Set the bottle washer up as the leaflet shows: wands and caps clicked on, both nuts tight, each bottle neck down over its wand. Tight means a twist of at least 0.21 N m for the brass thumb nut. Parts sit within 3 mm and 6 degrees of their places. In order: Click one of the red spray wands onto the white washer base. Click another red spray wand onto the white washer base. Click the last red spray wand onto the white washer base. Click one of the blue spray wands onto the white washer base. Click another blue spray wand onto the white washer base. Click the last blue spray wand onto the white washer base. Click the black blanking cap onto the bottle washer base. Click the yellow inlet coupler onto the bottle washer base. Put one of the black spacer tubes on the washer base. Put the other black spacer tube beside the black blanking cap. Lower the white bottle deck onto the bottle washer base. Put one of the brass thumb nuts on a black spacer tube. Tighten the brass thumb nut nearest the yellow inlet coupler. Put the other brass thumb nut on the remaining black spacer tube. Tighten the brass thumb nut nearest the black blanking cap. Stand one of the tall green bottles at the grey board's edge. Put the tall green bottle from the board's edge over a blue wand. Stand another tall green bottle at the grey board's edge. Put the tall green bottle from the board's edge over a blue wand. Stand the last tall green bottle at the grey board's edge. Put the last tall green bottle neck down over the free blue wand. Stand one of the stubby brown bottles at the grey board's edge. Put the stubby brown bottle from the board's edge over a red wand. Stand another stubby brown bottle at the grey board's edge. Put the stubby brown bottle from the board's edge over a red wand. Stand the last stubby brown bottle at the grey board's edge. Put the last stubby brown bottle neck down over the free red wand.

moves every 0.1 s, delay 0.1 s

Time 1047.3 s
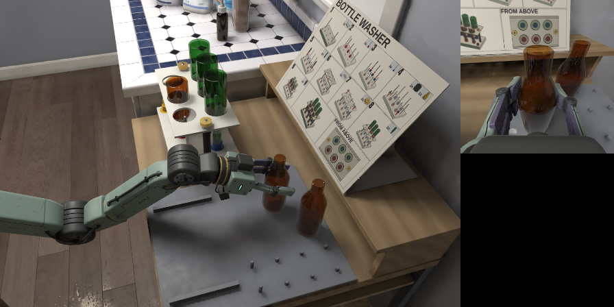C545 R536663398592536517518500402056e408697389

R465479472500492500500
R460484467500491500500e496508486
R459490465500491500500
R459494465500491501500
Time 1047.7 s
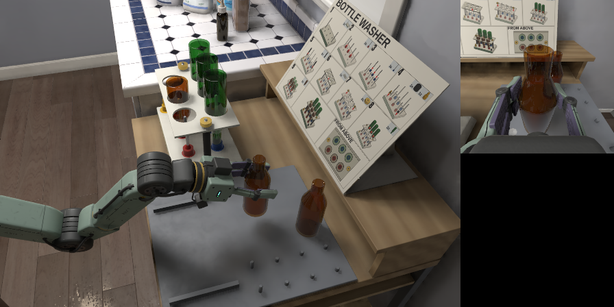C545 R517654382589536529531500405056e407701383

R460497466500491501500
R459499465500490500500
R459503464500490500500
R458507463500490500500
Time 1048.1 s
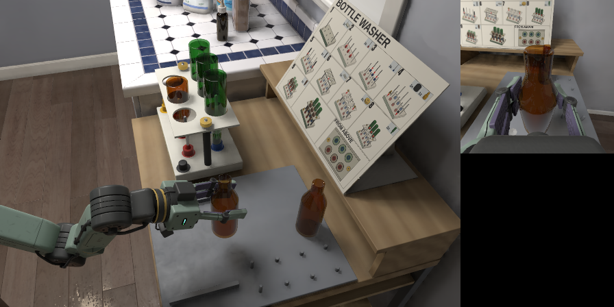C545 R499654366584536540543500410056e405705373

R460511467500490500500
R462517471500491500500e489509484
R470523477500493501500
R480526484500495501500
